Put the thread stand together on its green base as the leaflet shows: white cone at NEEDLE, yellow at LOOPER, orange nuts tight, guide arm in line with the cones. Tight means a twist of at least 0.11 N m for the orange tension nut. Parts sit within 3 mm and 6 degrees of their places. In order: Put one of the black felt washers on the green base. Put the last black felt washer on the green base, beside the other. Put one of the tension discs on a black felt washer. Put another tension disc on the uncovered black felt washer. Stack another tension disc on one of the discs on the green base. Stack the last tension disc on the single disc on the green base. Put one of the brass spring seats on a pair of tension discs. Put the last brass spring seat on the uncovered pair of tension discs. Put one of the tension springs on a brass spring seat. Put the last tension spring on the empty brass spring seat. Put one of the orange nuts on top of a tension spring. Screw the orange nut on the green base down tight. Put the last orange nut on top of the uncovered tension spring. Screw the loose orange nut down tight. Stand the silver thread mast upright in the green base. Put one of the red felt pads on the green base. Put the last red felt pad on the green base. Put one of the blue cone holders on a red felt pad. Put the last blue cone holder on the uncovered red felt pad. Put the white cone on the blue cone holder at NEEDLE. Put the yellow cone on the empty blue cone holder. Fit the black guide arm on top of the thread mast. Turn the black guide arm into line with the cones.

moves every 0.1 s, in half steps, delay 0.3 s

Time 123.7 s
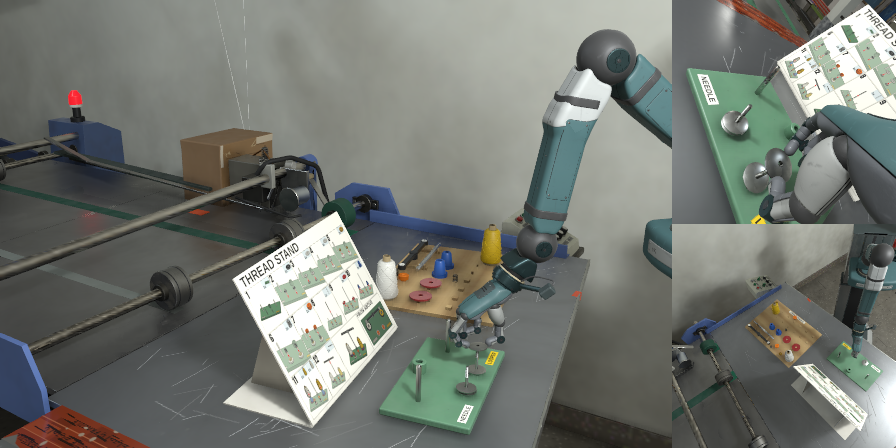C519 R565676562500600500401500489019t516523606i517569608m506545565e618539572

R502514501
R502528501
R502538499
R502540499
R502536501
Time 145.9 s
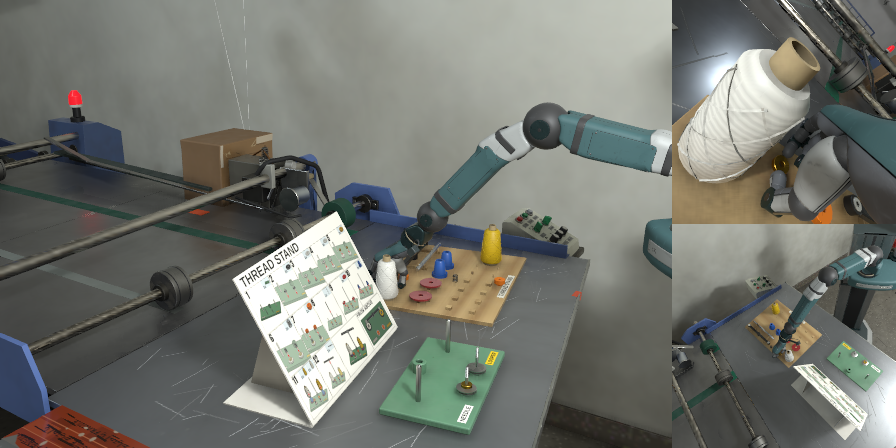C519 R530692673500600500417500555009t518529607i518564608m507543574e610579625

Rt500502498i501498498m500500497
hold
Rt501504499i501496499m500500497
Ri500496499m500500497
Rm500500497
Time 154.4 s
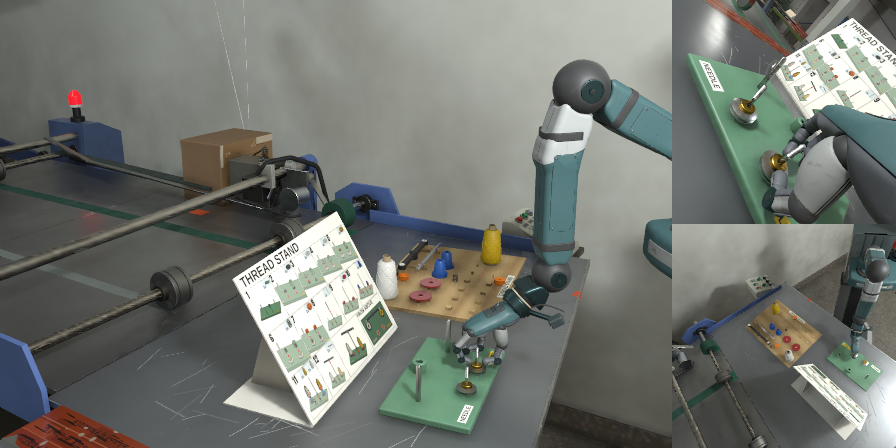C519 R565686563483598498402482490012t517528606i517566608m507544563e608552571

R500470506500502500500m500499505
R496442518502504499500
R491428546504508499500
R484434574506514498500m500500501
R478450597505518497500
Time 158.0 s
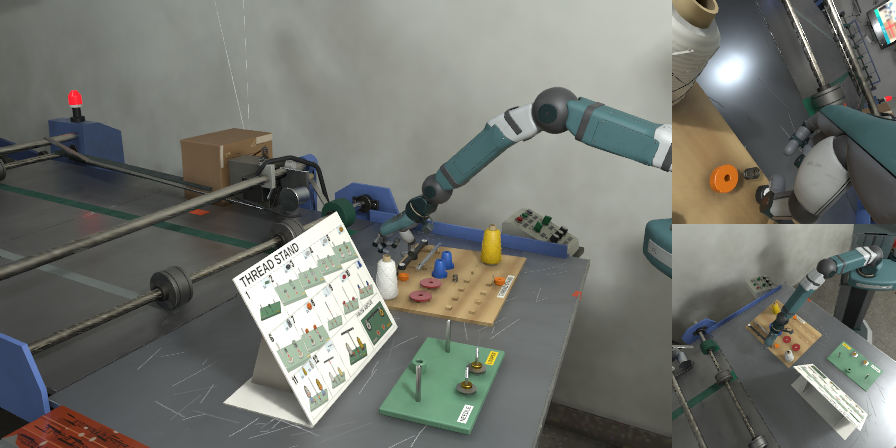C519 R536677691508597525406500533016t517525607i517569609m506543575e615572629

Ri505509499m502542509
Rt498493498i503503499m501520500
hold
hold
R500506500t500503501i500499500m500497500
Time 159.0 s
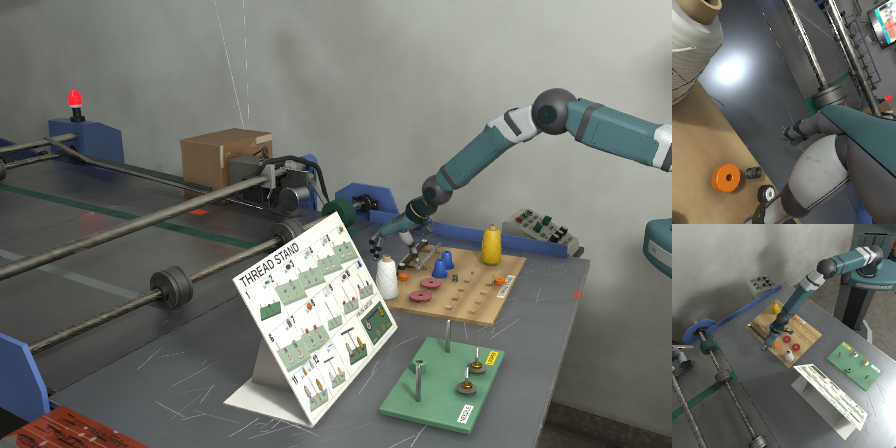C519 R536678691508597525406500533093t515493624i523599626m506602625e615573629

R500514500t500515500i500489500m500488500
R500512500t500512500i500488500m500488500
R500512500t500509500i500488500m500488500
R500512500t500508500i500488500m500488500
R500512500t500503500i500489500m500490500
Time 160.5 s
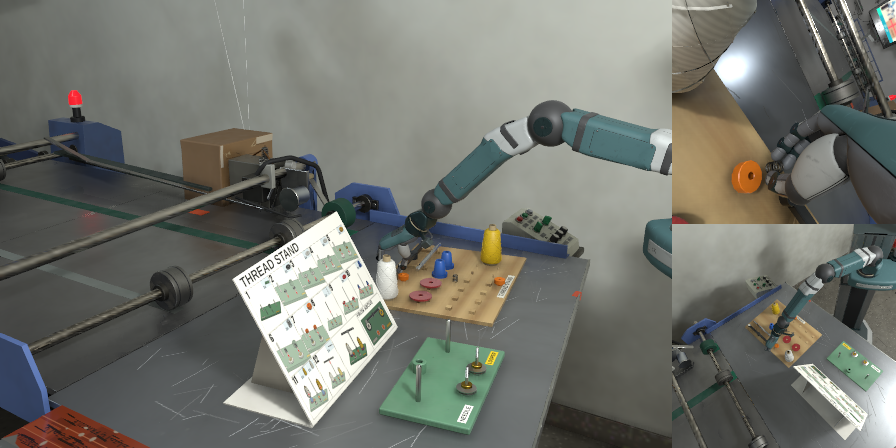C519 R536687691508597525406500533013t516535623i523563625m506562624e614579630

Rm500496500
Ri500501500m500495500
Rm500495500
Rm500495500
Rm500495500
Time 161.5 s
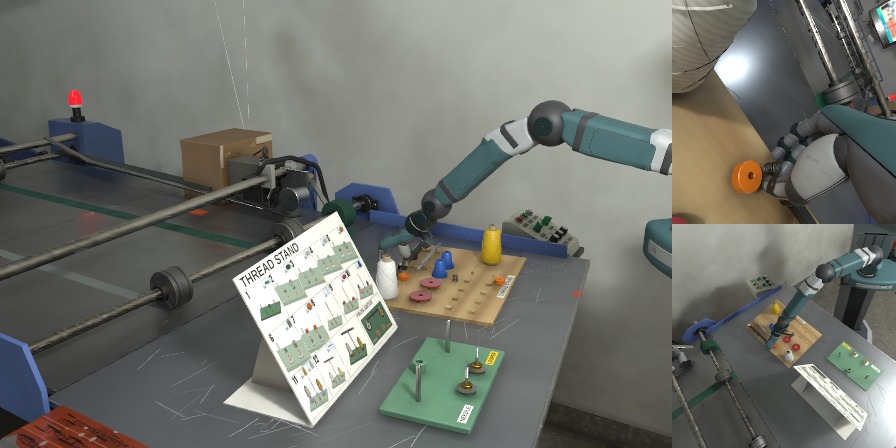C519 R536687691508597525406500533013t515530624i524564625m506552625e614579630

Rt500505500i500495500
Rt500503499i500498499m500498499
Rt501507497i499497498m500497498
Rt501505498i499498499
Rt500502500i500499500m500500501
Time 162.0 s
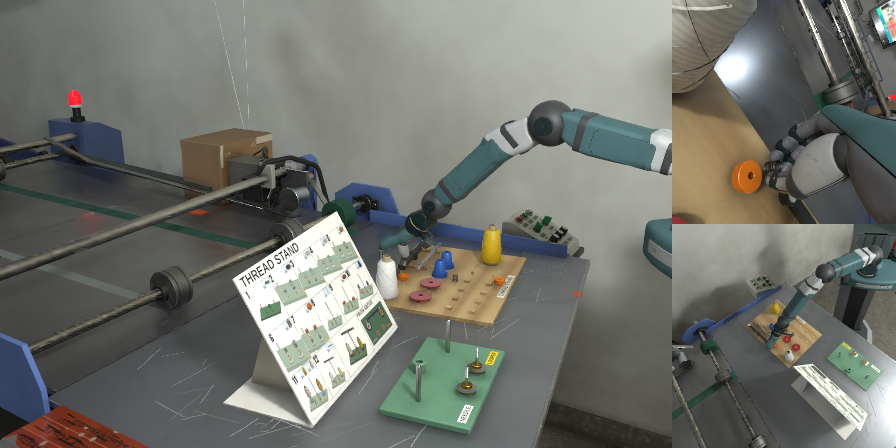C519 R536687691508597525406500533005t515535625i524559626m506551625e614579630

Rt500498501i500500501m500503501
Rt500496501i500502500m500505501
Rt500494500i500504500m500507500
Rt500489500i500510499m500515500
Rt501493500i500507500
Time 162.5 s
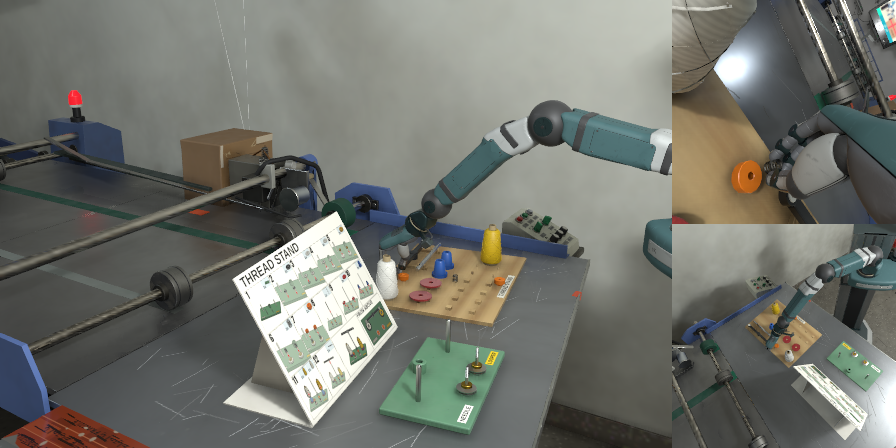C519 R536687691508597525406500533004t514536625i524561626m506550625e614579630

Ri500504500
Ri500499500
Ri500498500
hold
Rt500501500
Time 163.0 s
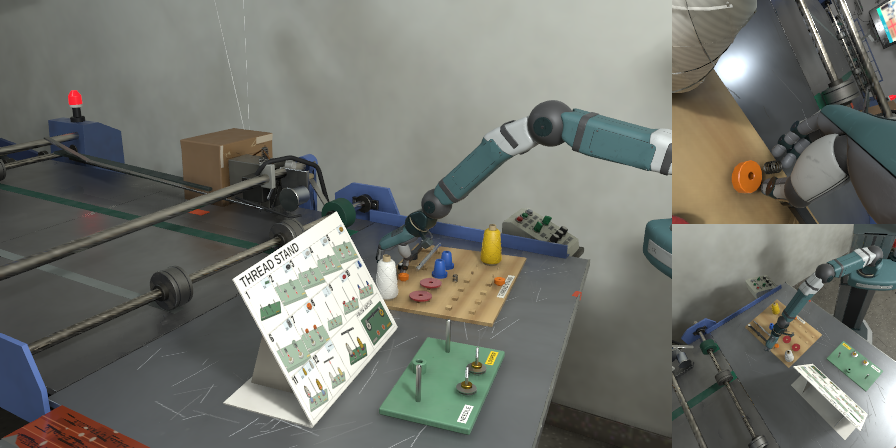C519 R536687691508597525406500533025t515527625i524569626m506565625e614579630

hold
R499500498
R497500495
R497500495500498500500
R497500497
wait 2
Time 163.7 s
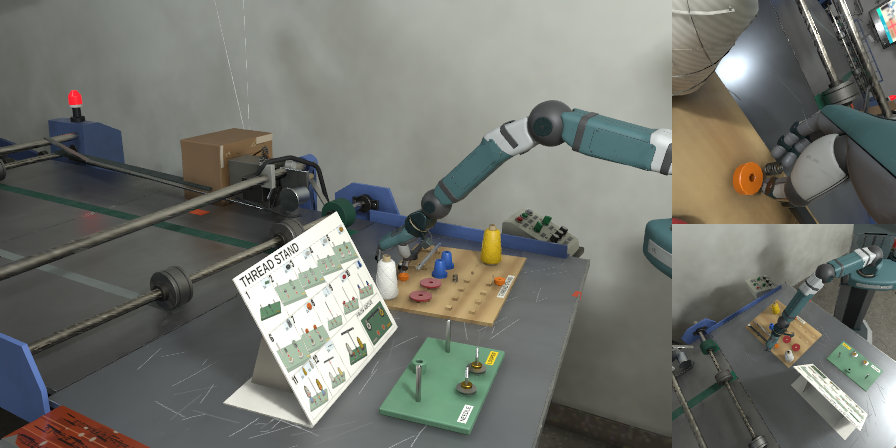C519 R536687690508597524405500533024t515527625i524567626m506566625e614579630

Rt500505499i500495499m500497500
Rt500506499i500494499m500495500
Rt500506500i500499500
Rt500504500m500495500
Rt500503500m500495500
Rt500504500m500495500
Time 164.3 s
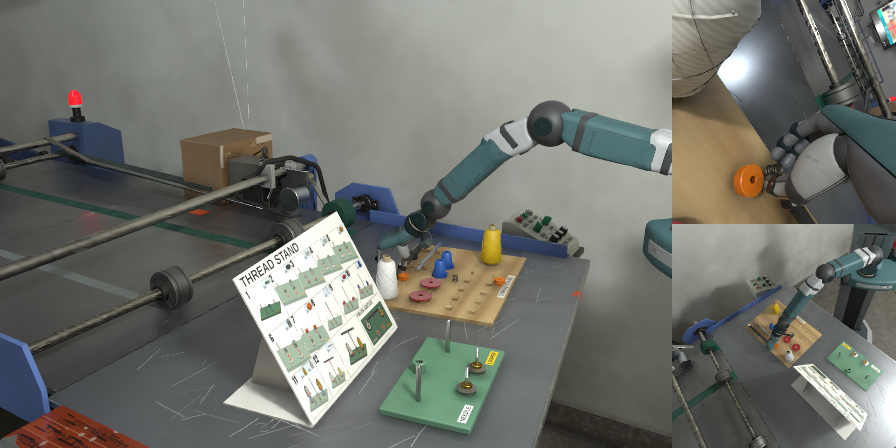C519 R535687690508597525405500532016t515532624i524562625m506563625e613579629

Rt500504500m500495500
Rt500504500m500495500
Rt500504500m500495500
Rt499504500m500495500
Rt499504500
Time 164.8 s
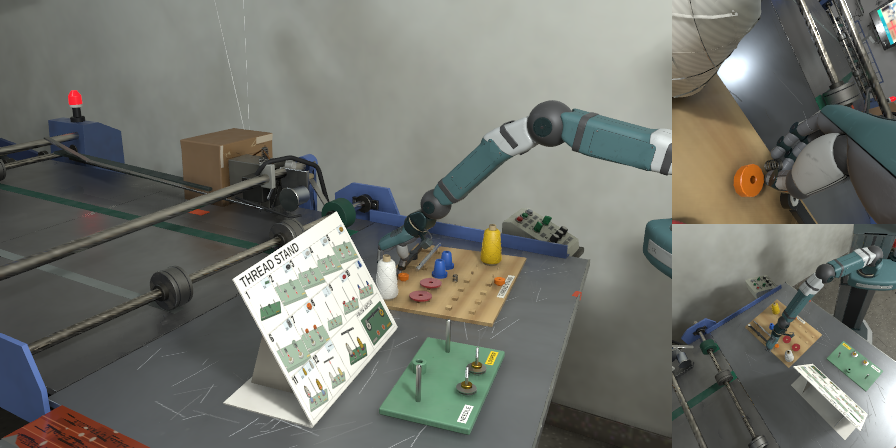C519 R535687690508597525405500532009t516537624i524565626m506556625e613579629

Rt500502499i499498499m500499499
Rt501503499i499497500
Ri499497499
Rt500504499i500496500m500498500
Ri500496499
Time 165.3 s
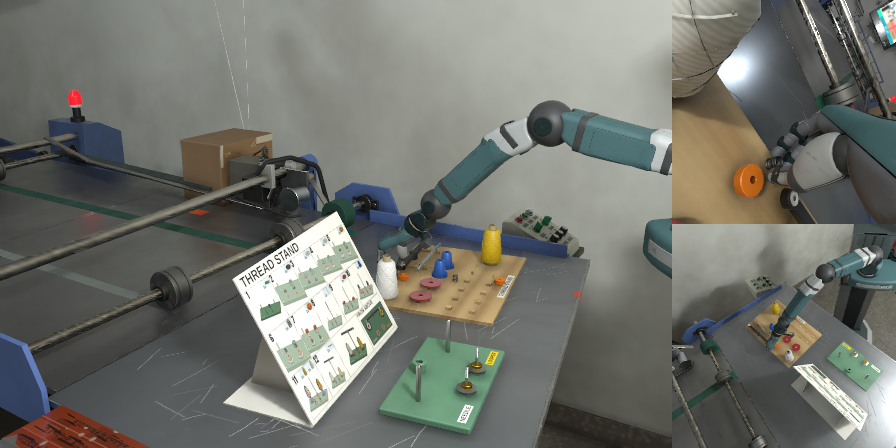C519 R535687690508597525405500532003t515540625i524565625m506551625e613579629

hold
hold
hold
R500474500
R501446496
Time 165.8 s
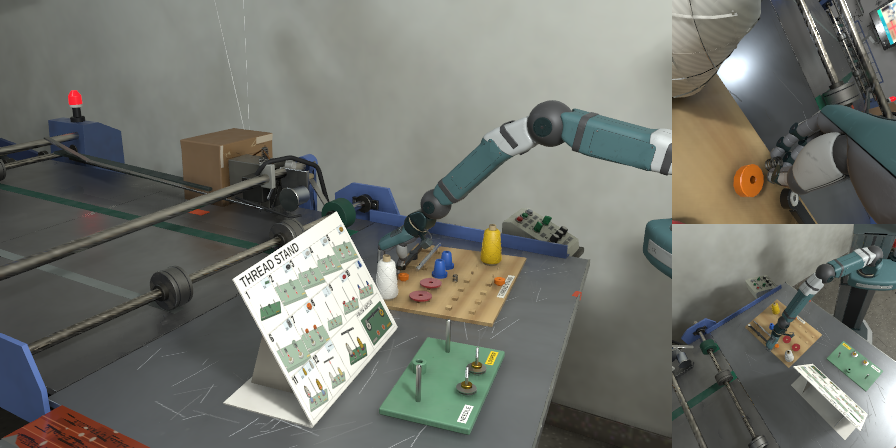C519 R535687690508597525405500532002t515540624i524564626m506550625e613579629

R506424476500498500500
R514422451500496500500
R522432428500492500500t501505498m500498499
R529448412499490498500t501506498i499496499
R535464404499490498500
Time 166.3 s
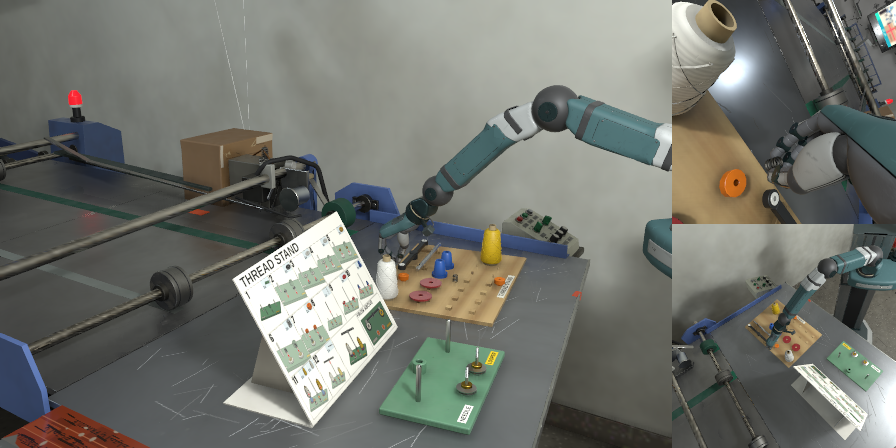C519 R536676687508597525405499531002t515540624i524564625m506550625e615571628

R538474399498490499500t501506498i499495499
R541482396498490499500
R541486394499488498500
R541490394499486498500
R537490395500486500500
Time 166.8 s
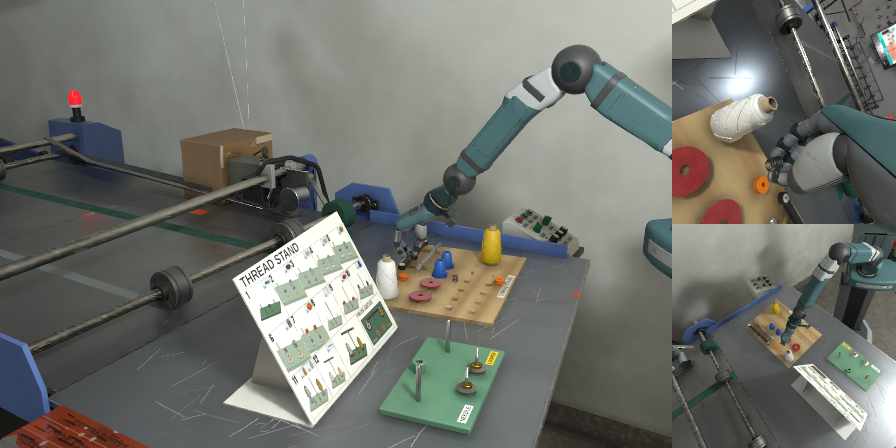C519 R545664664506597526403499523001t515541624i524564626m506550625e620549617

R534492394500486500500
R531492391498484499500
R527492390499482498500
R523490389499480498500
R518490388499478498500
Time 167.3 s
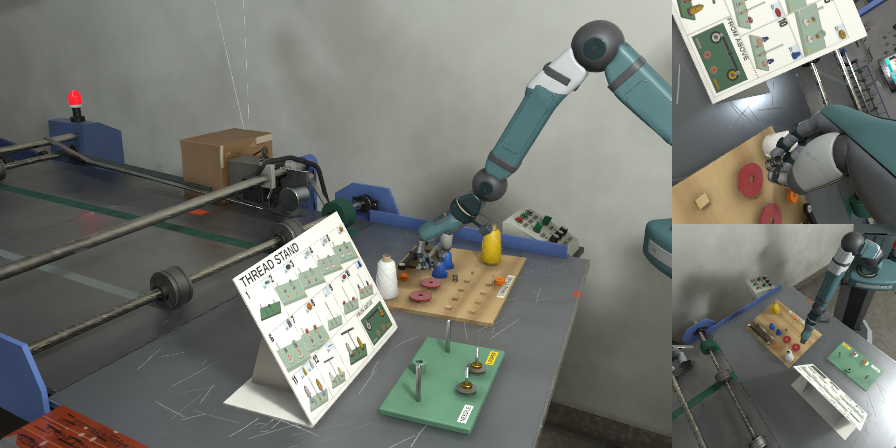C519 R555662637502596526401499511001t515541624i524564626m506550625e625537605

R512490387499478498500
R505492385498476501500
R503492385498476501500
R499490385500474500500
R494490384499474498500
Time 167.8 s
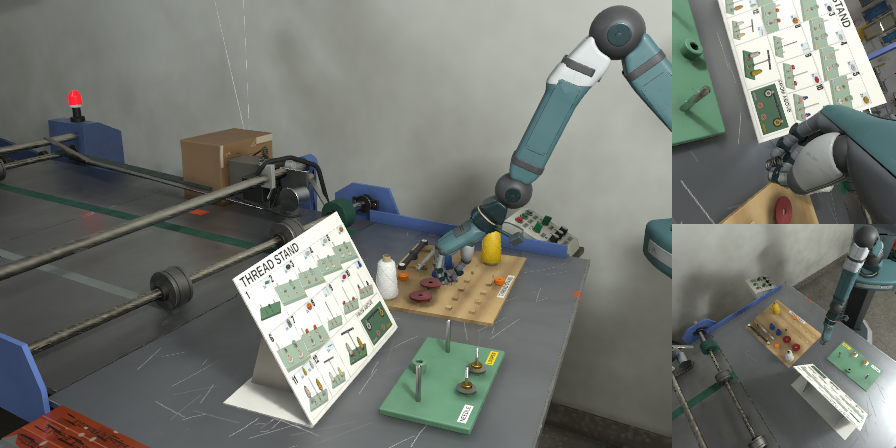C519 R560659609498596526400500492001t515541624i524564626m506550625e629530593

R492492384499474498500
R490494383498474501500
R488496383498474501500
R490500383500474500500
R492510384500474500500
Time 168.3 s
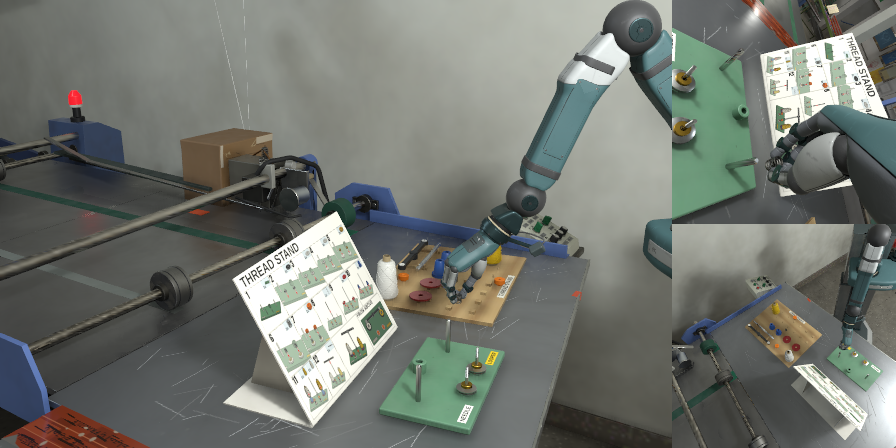C519 R560657581492596525405500469000t515541624i524564626m506550625e631527581

R493520386498476501500
R497536402498480501500
R500550419500484500500
R503554450500490500500
R504548474
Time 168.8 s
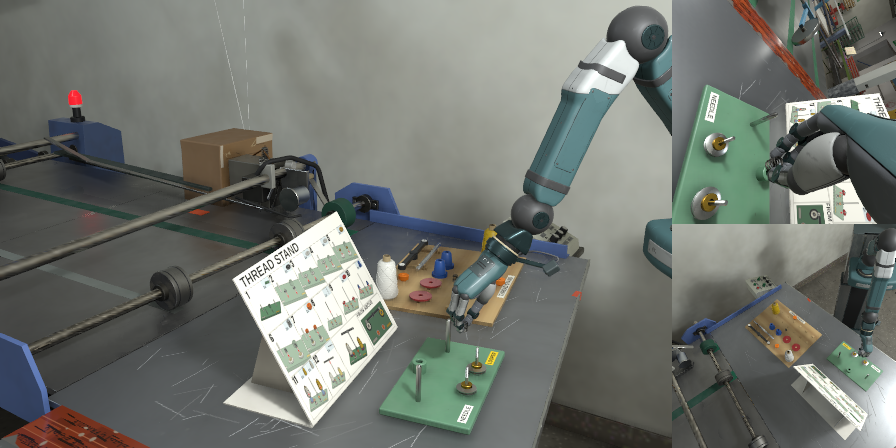C519 R558659553487597522414500449000t515541624i524564626m506550625e629529569

R502528491498498501500
R501510496
hold
hold
hold
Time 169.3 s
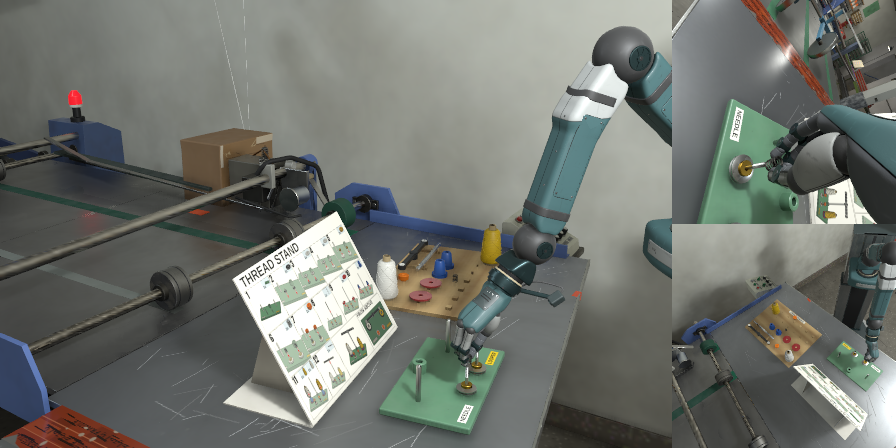C519 R558670545485597521418500443000t515541624i524564626m506550625e621537562

R499500498
R501502498
R501504498
R500506500
R498508501
R499508502
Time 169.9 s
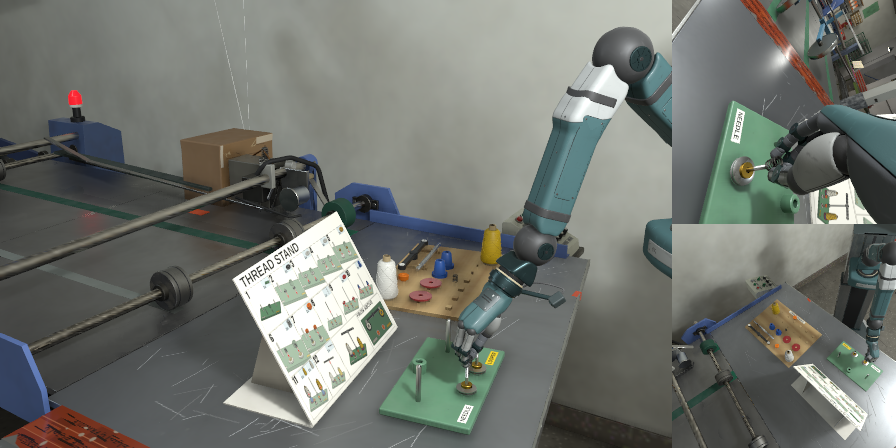C519 R558670544485597521418500443000t515541624i524564626m506550625e621537562

R500504500
hold
hold
hold
R501518502
R501534502
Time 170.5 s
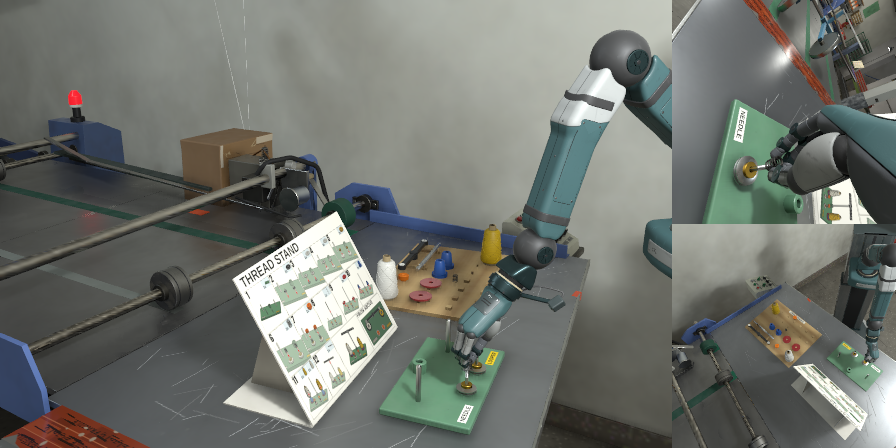C519 R558671544485597521418500443000t515541624i524564626m506550625e620538562

R501540502t502505499
R500534500
R502520499
R502508499
hold
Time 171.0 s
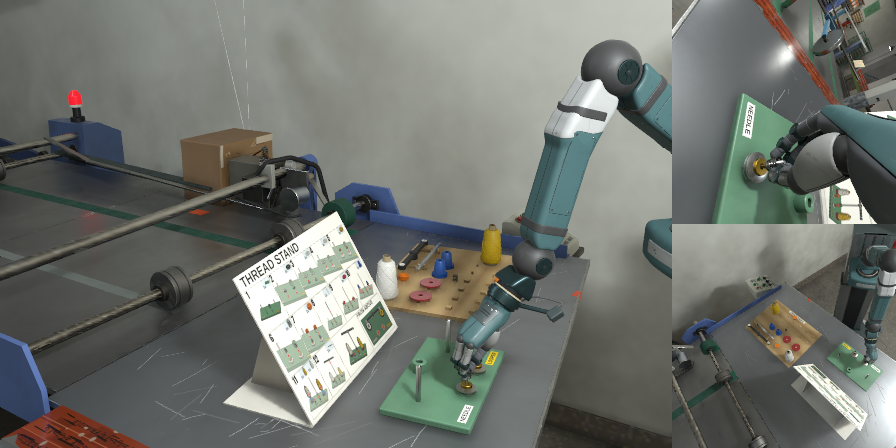C519 R558678544485597521418500443001t515541624i524564626m506549625e617542561

hold
Rt501503499i500497499
Rt500500499i500499500m500499500
Rt500498500i500502500m500502500
Rt500496500i500504500m500505500
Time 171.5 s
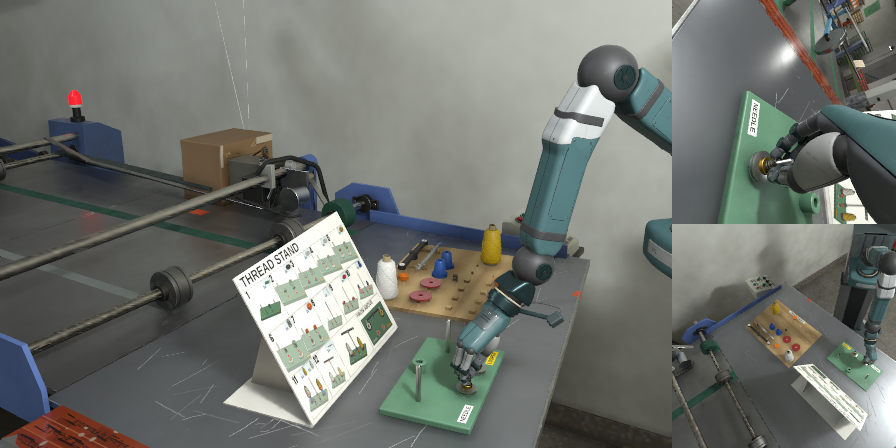C519 R558680544485597521418500443001t515541624i524564626m506550625e615544560

Rt500489500i500510499m500514500
Rm500517500
Ri500503500m500516500
Ri500496500m500506500
R500484500i500492500m500499500
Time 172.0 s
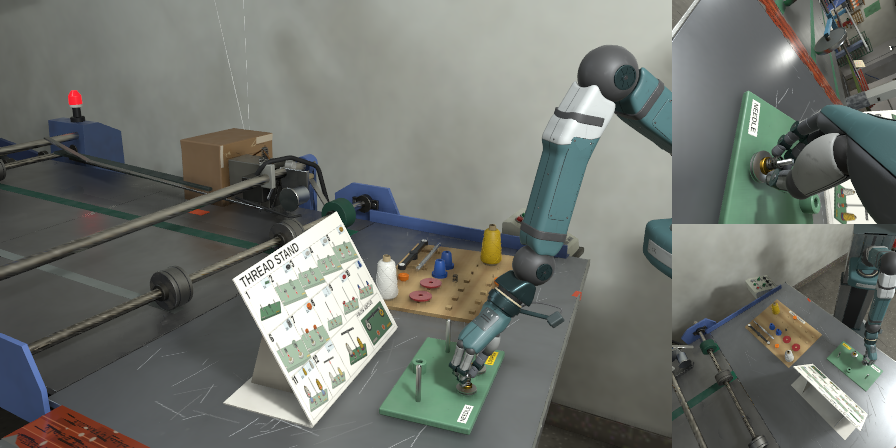C519 R558680544485597521418500443015t515534624i524570625m506558625e615544560

R500456500500500500500
R502432514500502500500
R506422538500508500500
R507434564500514500500
R509456589500520500500i500499500
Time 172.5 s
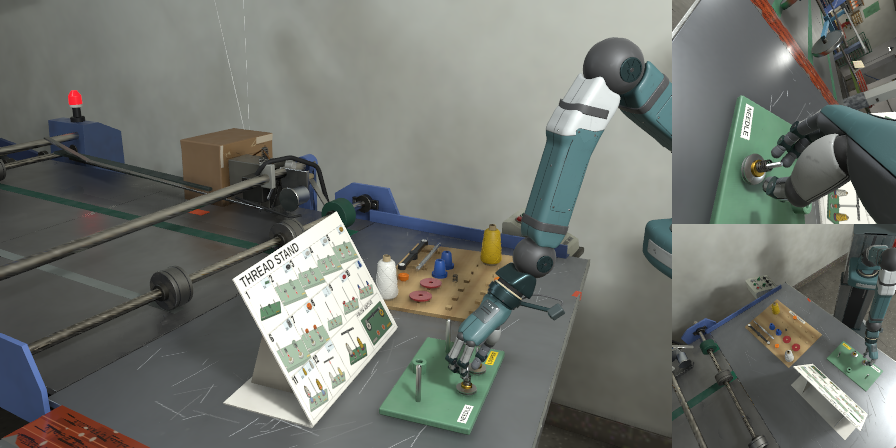C519 R558674544485597521418500443022t515529624i524566625m506566625e617541561

R511480605499524498500
R512496610501524498500
R513504612502524499500
R513510612500526500500
R511514615500528500500
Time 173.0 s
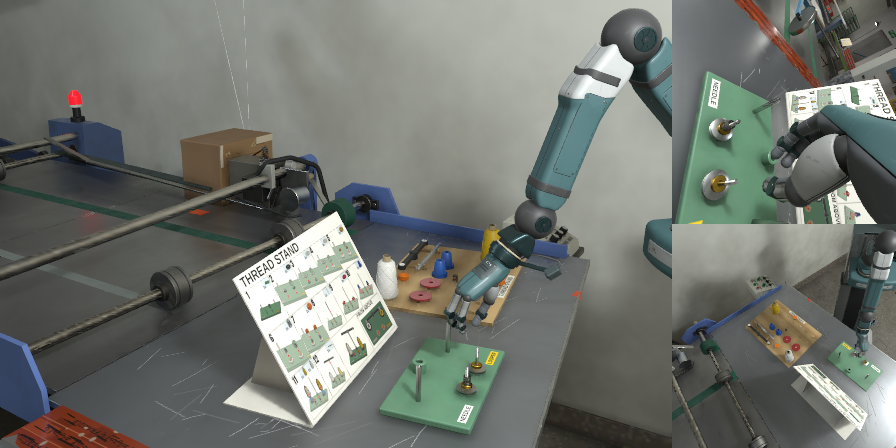C519 R561662564489597523410500457021t515529624i524565625m506565625e627530571

R511516615502526499500
R513516614502526499500
R513516614502526499500
R513516614500528500500
R513518614500526500500
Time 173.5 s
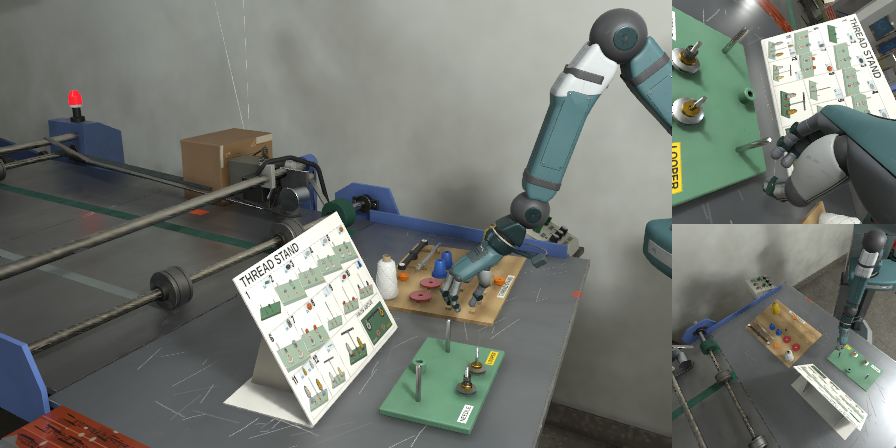C519 R564664591494597525402500479021t515529624i524565625m506565625e627531583

R513516614502526499500
R515516614502524499500
R515516614502524501500
R515516612501524502500
R513516612500524500500
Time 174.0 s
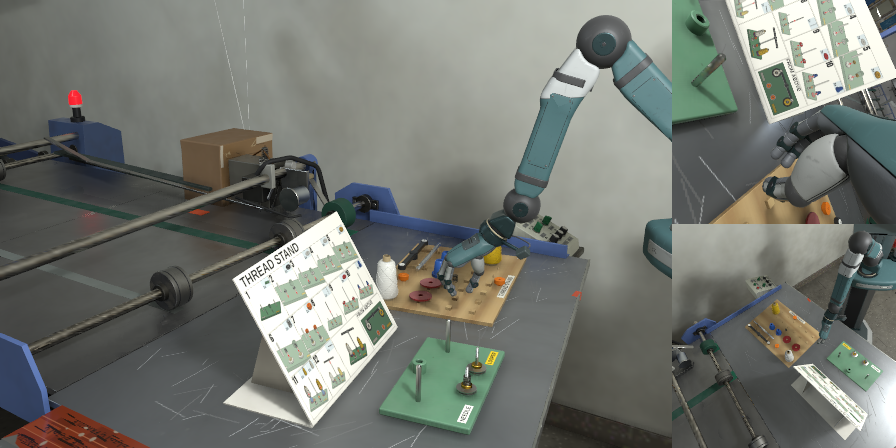C519 R567669619501597525400500502021t515529624i524565625m506565625e625534597

R515516612500522500500
R515516614502522499500
R517516613502522499500
R514514610502520499500
R515514606502518499500
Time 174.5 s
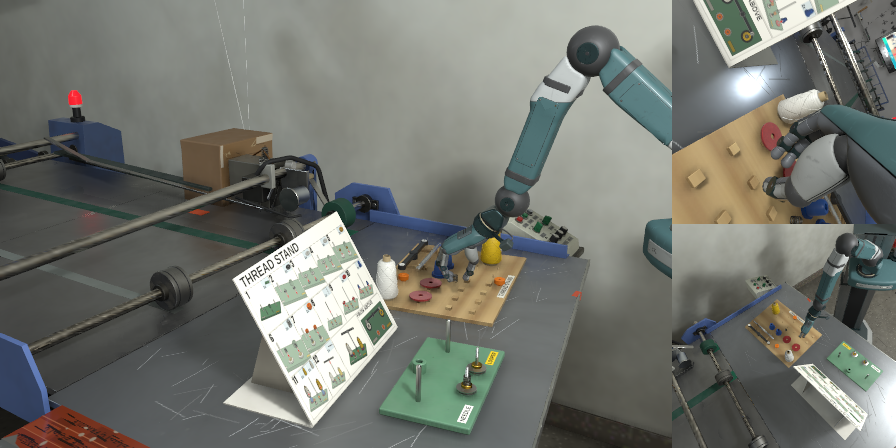C519 R570673647506597525403500523021t515529624i524565625m506565625e626540611

R514514593502516499500
R512510577501514502500
R507506552
R504502524502504499500
hold
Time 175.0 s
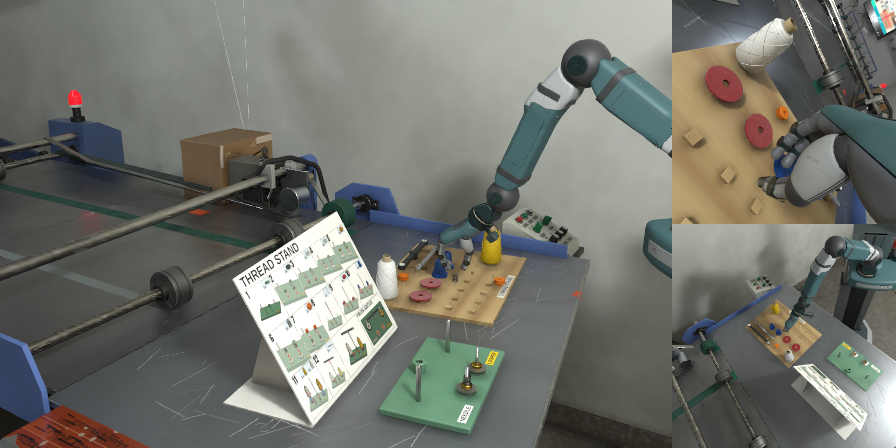C519 R573677673510597524408500539021t515529624i524565625m506565625e627547624

R502500501500500500500
hold
R500512500t501502500
R499530498t501507498i499497499m500498499
R499542498t501503500i499499500m500499500
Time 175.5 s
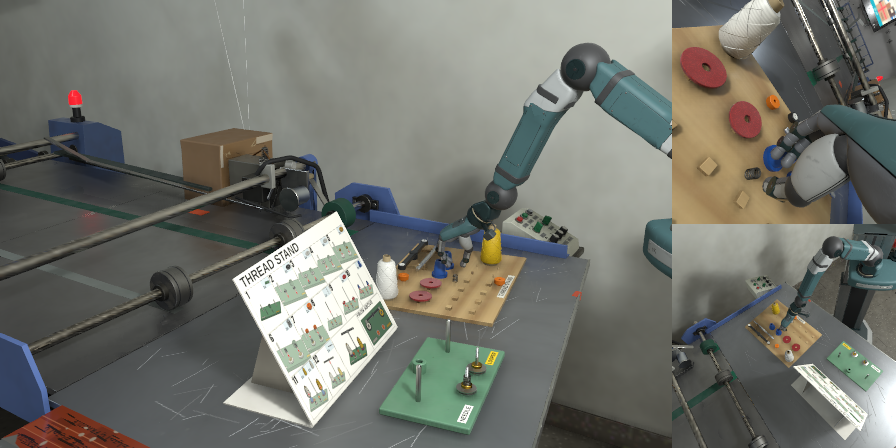C519 R574677678511597523409500542021t515529624i524565625m506565625e628549627

R498540501t501506498i499497499m500497499
R498528501t501509498i499496499m500496499
Rt499497501i501501501m500500501
Rt499494502
R502500499t499491502
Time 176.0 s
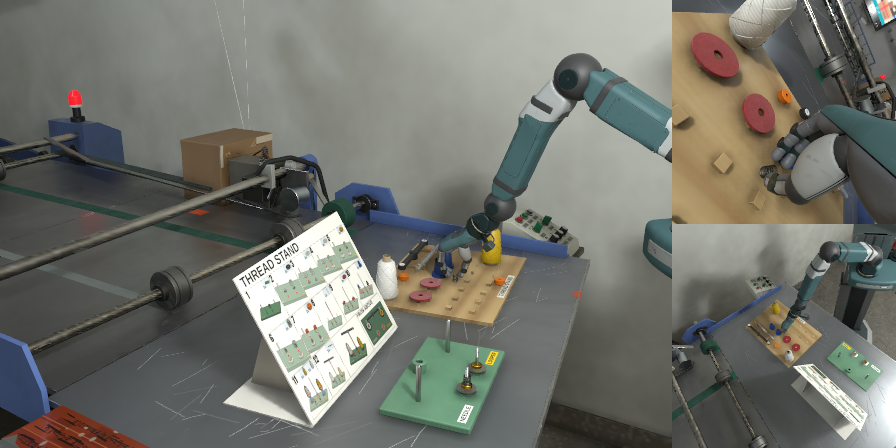C519 R574685678511597523409500541013t516534623i523562624m506563624e626554629

Rt500496500i500501500
Rt500499500
Rt500506500i500494500m500495500
Rt500505500i500495500
Rt500505500i500495500m500495500
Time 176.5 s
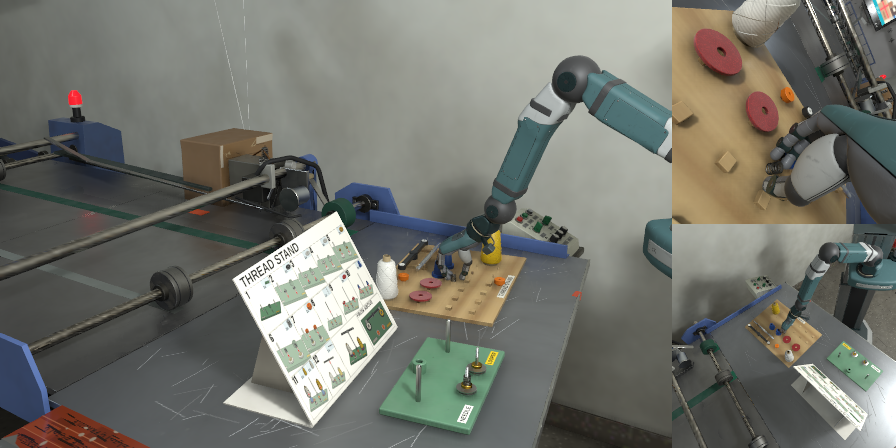C519 R574686678511597523409500541019t515529624i524564625m506563625e625556630

Rt500504500i500494500m500495500
Rt500504500i500494500m500495500
Rt500499500i500494500m500499500
Rt500504499i499499499m500498499
Rt501508497i499498498m500497498
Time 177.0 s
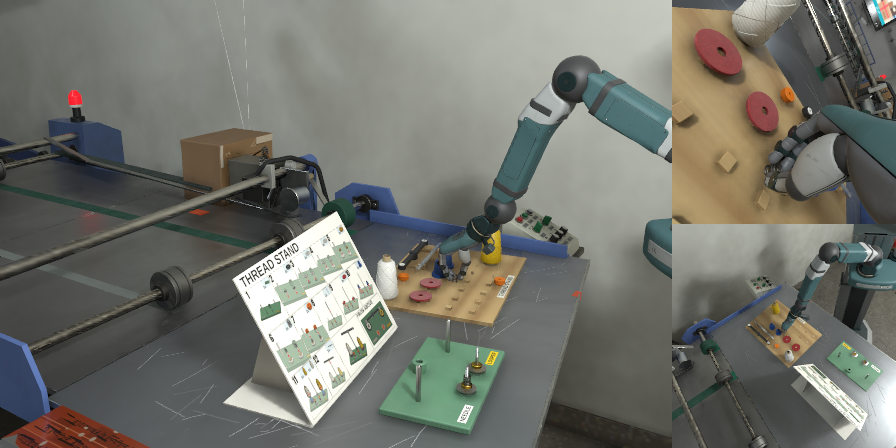C519 R574686678511597523409500541008t515535625i524557626m506558626e625556630

Rt501508498i499500499m500498499
Rt500505498
Rt500504499i499498499
hold
hold
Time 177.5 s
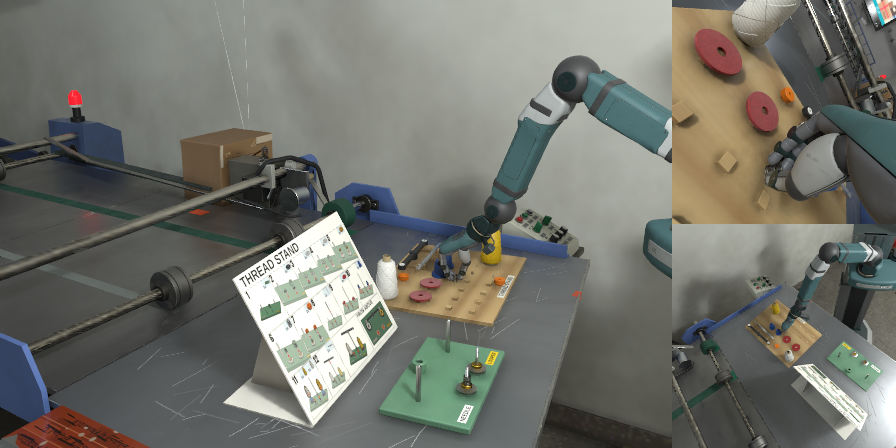C519 R574686678511597523409500541006t516536624i524557626m507557626e625556630

R499474498
R499448490500498500500
R497442455500492500500m500497498
R494454421500488500500
R492470397500484500500t500505498
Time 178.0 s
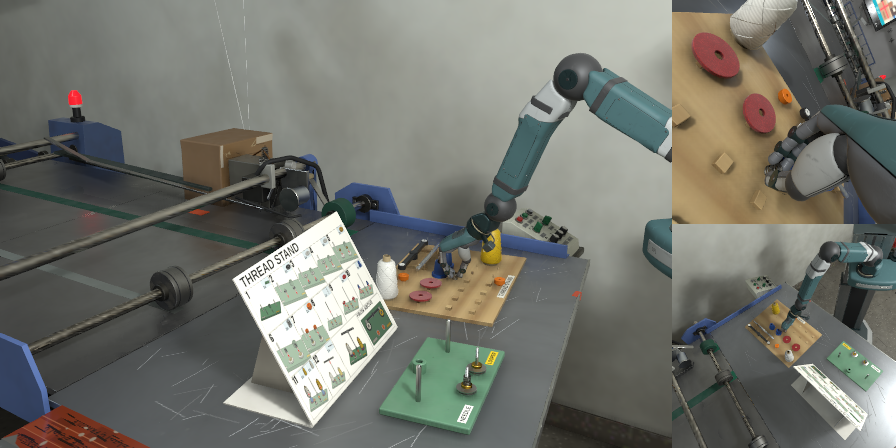C519 R574683678511597523409500541007t515535624i524556625m507557626e626554629

R491480389500480500500t500506498
R491486387500478500500i500497499
R490488385500478500500
R490490383498478499500
R488488383498476499500
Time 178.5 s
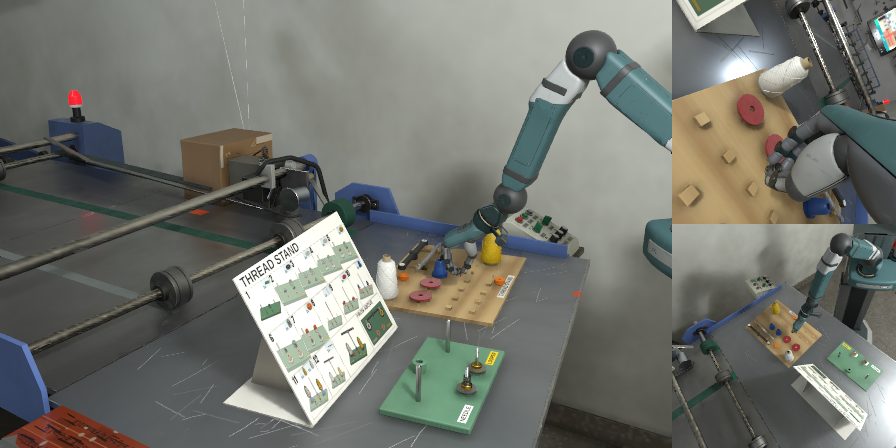C519 R573673656507596525404500529006t516535624i524556625m507557625e627542617

R488488383500476500500
R489488381500474500500
R489488381498474501500
R489488381498472501500
R488488381500472500500
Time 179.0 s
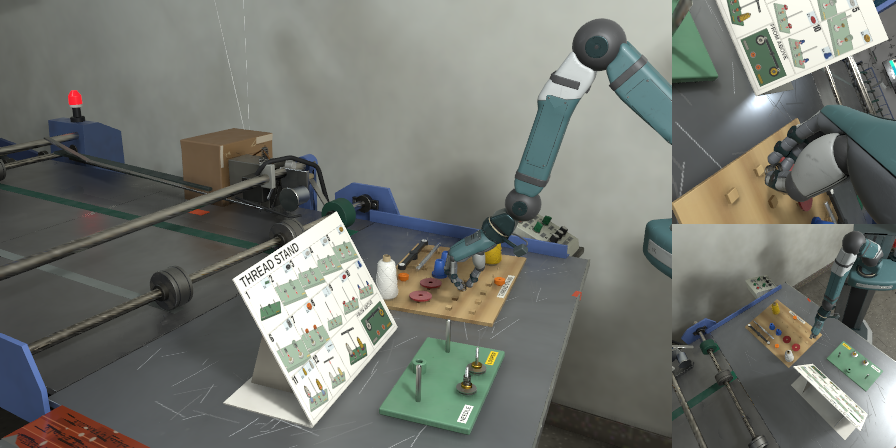C519 R570670627502596526400500508006t516535624i524556625m507557625e626536604

R489488381499472498500
R489488381498472499500
R491488378498470501500
R489488379498470501500
R489488381498470501500
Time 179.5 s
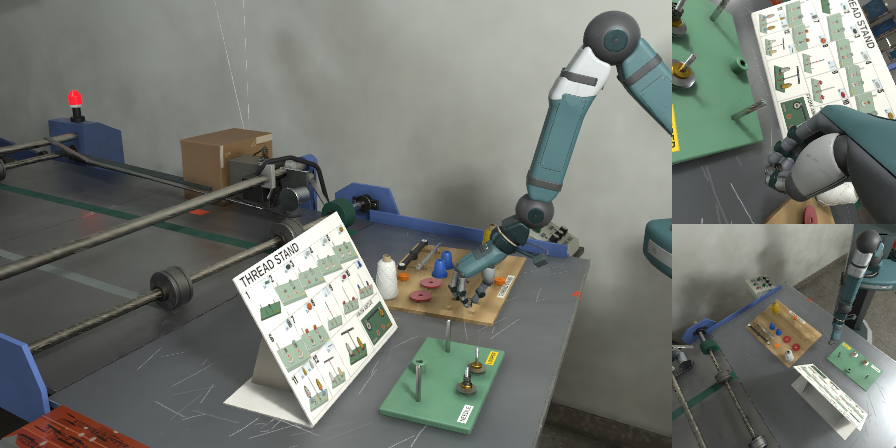C519 R568667597496596526401500483006t516535624i524556625m507557625e626532589

R491496387498472501500
R492506397498476501500
R495520425498484501500
R497530457500490500500
R499524482
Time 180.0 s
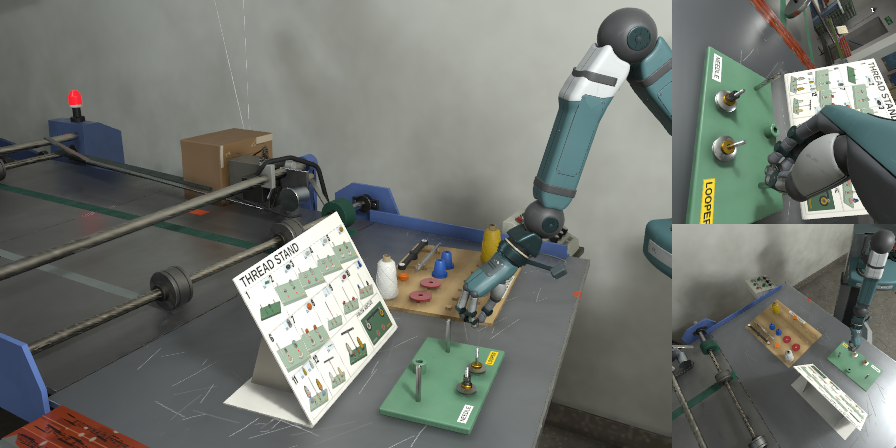C519 R566665569489596524409500459006t516536624i524556625m507557625e627530575

hold
hold
hold
R499500498
hold
